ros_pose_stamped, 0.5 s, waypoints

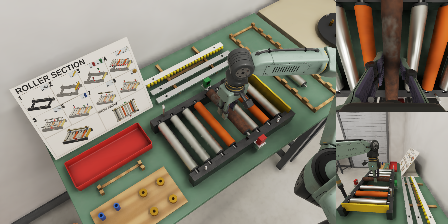R 603 5 948, 0 0 -100, 0 -100 0, 30. Base. Camera 236 486 1815, 46 -29 -84, -55 -84 -2
pose: {position: {x: 0.6025, y: 0.0046, z: 0.9482}, orientation: {x: 1.000, y: -0.001, z: 0.001, w: 0.002}}
gripper: {position: 0.0303}
base: {forward: 0.0000, left: 0.0000, turn_left: 0.000}

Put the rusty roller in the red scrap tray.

pose: {position: {x: 0.6051, y: 0.0152, z: 1.0070}, orientation: {x: 1.000, y: 0.012, z: 0.001, w: 0.002}}
gripper: {position: 0.0197}
base: {forward: 0.0000, left: -0.0001, turn_left: 0.000}
